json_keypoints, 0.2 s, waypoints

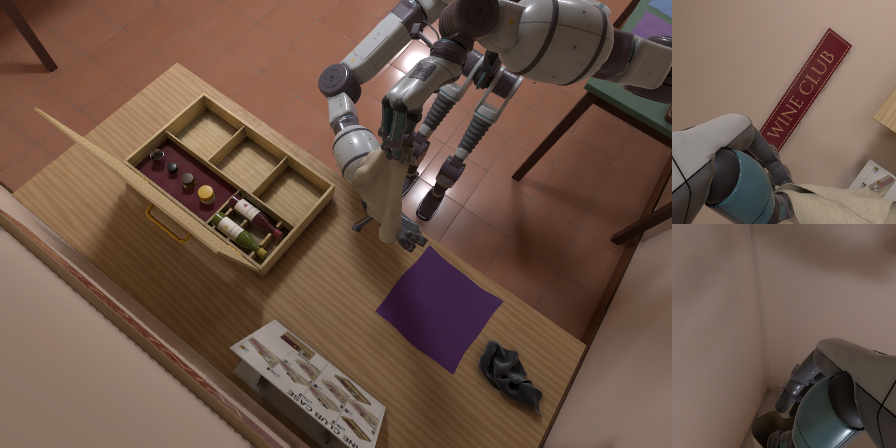R 881 117 1256, 53 -1 85, 2 100 0, 23, tips 22 36 153, 30 79 154, 6 80 154. L 859 40 1515, 44 31 -84, -89 22 -39, 0, tips 21 -50 152, 30 -69 154, 6 -67 153. Base. Camera 1327 168 2197, -37 -18 -91, -59 81 8
{"right": {"points": [818.1, 117.5, 1154.0, 881.0, 95.0, 1256.0, 881.9, 138.1, 1255.9], "thumb": [21.7, 36.1, 153.3], "index": [29.6, 79.2, 154.3], "middle": [6.0, 80.0, 154.2]}, "left": {"points": [806.3, 2.8, 1616.3, 850.5, 41.8, 1511.3, 868.4, 37.4, 1519.1], "thumb": [21.5, -50.2, 152.1], "index": [30.1, -68.9, 154.3], "middle": [5.6, -67.4, 153.0]}, "base": [0.0, 0.0, 0.000]}

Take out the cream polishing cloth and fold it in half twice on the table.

{"right": {"points": [818.1, 116.2, 1154.6, 881.0, 97.5, 1256.6, 881.7, 132.9, 1256.4], "thumb": [21.7, 40.8, 153.2], "index": [29.7, 75.5, 154.3], "middle": [6.0, 76.5, 154.2]}, "left": {"points": [806.4, 2.9, 1616.4, 850.6, 41.9, 1511.4, 868.5, 37.5, 1519.2], "thumb": [22.6, -58.8, 149.2], "index": [29.6, -60.9, 151.3], "middle": [5.7, -67.3, 153.0]}}
